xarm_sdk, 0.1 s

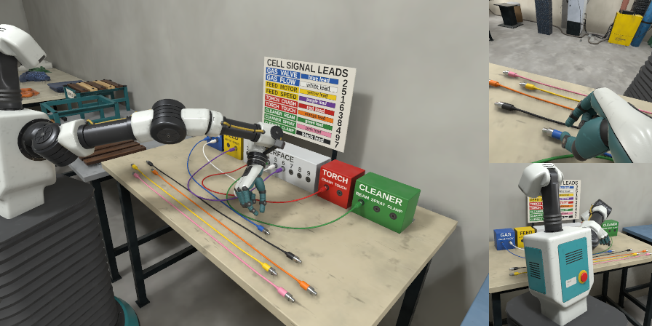R 286 -712 61, -19 -46 -87, -92 38 0, 1, tips 15 35 122, 16 59 124, 6 43 73, -10 40 65, -21 39 59. Base. Camera -449 -1045 587, 81 42 -42, 47 -88 1
arm.set_servo_cartesian([285.7, -711.8, 60.6, 179.9, -29.9, -112.5])
arm.set_gripper_position(13)
arm.move_thumb(15.4, 34.7, 122.5)
arm.move_index(16.0, 58.9, 123.6)
arm.move_middle(6.2, 43.4, 73.0)
arm.move_ring(-10.1, 40.1, 65.0)
arm.move_little(-21.3, 39.0, 58.8)
base.move(0.0, 0.0, 0.0)

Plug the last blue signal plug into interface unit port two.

arm.set_servo_cartesian([279.0, -723.2, 35.5, 180.0, -30.0, -112.4])
arm.set_gripper_position(68)
arm.move_thumb(15.4, 28.9, 124.4)
arm.move_index(15.1, 64.8, 125.5)
arm.move_middle(6.2, 43.7, 74.7)
arm.move_ring(-9.8, 40.2, 65.8)
arm.move_little(-21.2, 39.2, 59.7)
